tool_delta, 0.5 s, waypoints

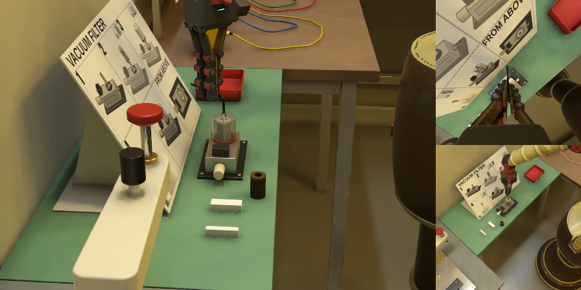R -18 491 1228, -2 100 -4, 76 4 65, 2. Camera 616, 0 44 90, 100 1 0

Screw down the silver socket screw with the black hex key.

R499504500500500512498
